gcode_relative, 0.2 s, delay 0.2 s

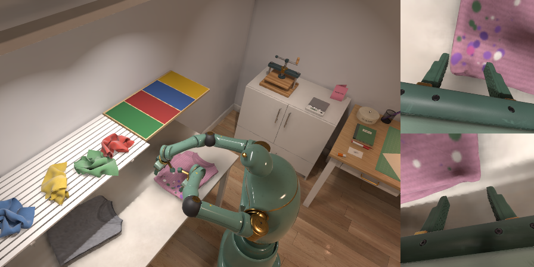R 679 -109 890, 26 -9 -96, 40 91 2, 64. L 502 -29 889, 34 -13 -93, -40 -92 -2, 59. Base. Camera 318 923 2302, 9 -70 -70, -98 -21 8

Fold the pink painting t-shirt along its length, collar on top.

T1 G91 G1 X-4.1 Y11.0 Z-18.7 A-2.9 B-3.0 C0.0 S73.5
T2 G91 G1 X8.8 Y6.4 Z-17.4 A-3.1 B-2.0 C0.1 S59.4
